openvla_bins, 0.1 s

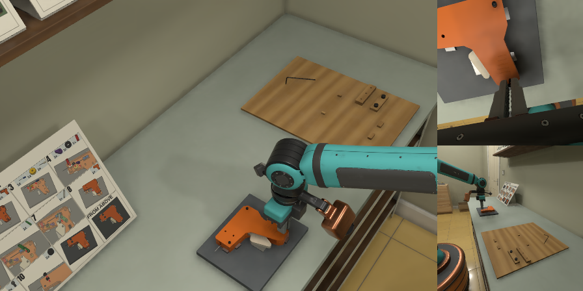R 154 190 1181, 4 68 73, 62 -59 52, 5. Camera 1060, -4 -69 -73

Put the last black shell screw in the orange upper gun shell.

128 129 129 128 128 128 1
